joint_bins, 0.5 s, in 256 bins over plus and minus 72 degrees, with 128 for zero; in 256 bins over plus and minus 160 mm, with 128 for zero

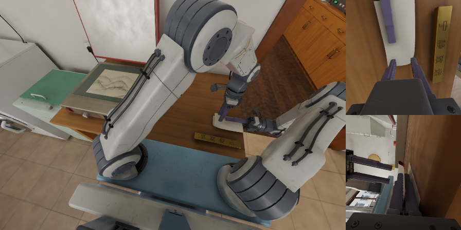R joints 39 72 97 50 97 99, 595 -205 797, -3 100 -1, 0 -1 -100, 2. L joints -45 38 92 7 56 -49, 578 -153 842, -15 1 -99, -99 0 15, 32. Torso joints 608. Camera 227 15 1335, 52 12 -84, 22 -98 0

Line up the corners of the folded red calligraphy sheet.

128 128 128 128 128 128 0 133 142 116 137 140 119 101 128
